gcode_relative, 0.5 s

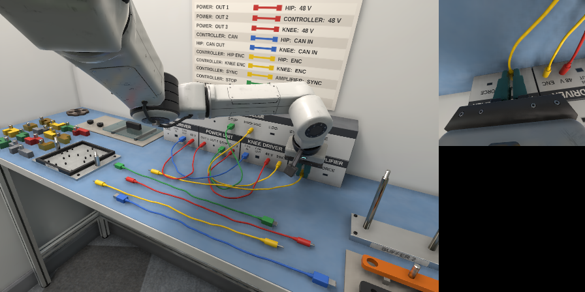R 878 -148 42, 50 0 -86, 0 100 0, 11. Base. Camera 218 -197 407, 81 39 -44, 46 -89 4

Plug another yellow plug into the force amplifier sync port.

G91 G1 X18.4 Y-0.3 Z-0.3 A0.0 B0.0 C0.0 S0.0
M100 (base) -0.3 0.0 0.0
